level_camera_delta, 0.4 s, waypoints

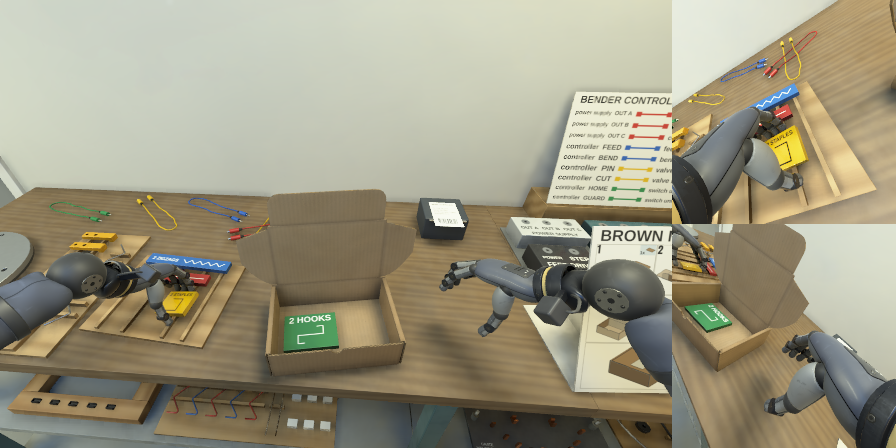R 232 450 346, -28 96 8, -46 -21 87, 80, tips 15 -1 124, 21 94 126, 4 94 125, -12 94 121, -28 94 107. L -348 547 429, 19 98 -3, -8 -2 -100, 75, tips 15 -1 124, 21 -91 125, 4 -91 125, -13 -92 121, -27 -91 108. Base. Camera 1457, 0 61 79, 100 0 0

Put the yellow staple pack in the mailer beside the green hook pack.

R500500500500500500501t500500500i500500500r499500500l500501500 L500500502500500500467t500486500i500513500m500512500r500514500l500512501 B499500500
